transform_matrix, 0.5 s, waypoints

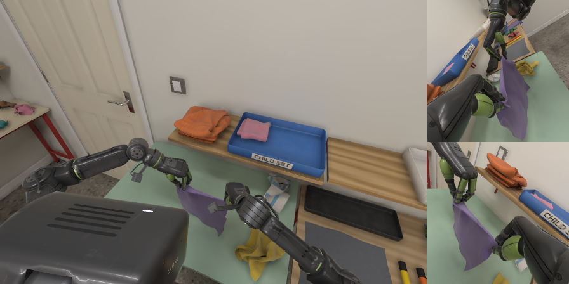R 426 -30 268, 9 23 -97, 89 41 18, 0, tips 14 37 125, 17 51 126, 4 47 125, -13 47 122, -28 49 109. L 430 150 268, 6 -16 -99, -33 93 -17, 0, tips 13 -39 125, 24 -51 126, 3 -52 126, -13 -47 122, -28 -49 109. Base. Camera 28 -136 923, 69 28 -67, 37 -93 0
right matrix: -0.439 0.894 0.085 0.426 0.882 0.411 0.232 -0.030 0.173 0.177 -0.969 0.268; gripper: 0.000; thumb: 0.014 0.037 0.125; index: 0.017 0.051 0.126; middle: 0.004 0.047 0.125; ring: -0.013 0.047 0.122; little: -0.028 0.049 0.109
left matrix: -0.943 -0.327 0.058 0.430 -0.332 0.930 -0.159 0.150 -0.002 -0.169 -0.986 0.268; gripper: 0.000; thumb: 0.013 -0.039 0.125; index: 0.024 -0.051 0.126; middle: 0.003 -0.052 0.126; ring: -0.013 -0.047 0.122; little: -0.028 -0.049 0.109
base: 0.000 0.000 0.000

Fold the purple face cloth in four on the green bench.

right matrix: -0.440 0.893 0.091 0.426 0.883 0.412 0.226 -0.030 0.165 0.180 -0.970 0.256; thumb: 0.017 0.061 0.116; index: 0.019 0.036 0.120; middle: 0.005 0.041 0.122; ring: -0.013 0.048 0.122
left matrix: -0.943 -0.327 0.058 0.430 -0.332 0.930 -0.159 0.150 -0.002 -0.169 -0.986 0.255; thumb: 0.017 -0.062 0.115; index: 0.020 -0.037 0.121; middle: 0.005 -0.046 0.123
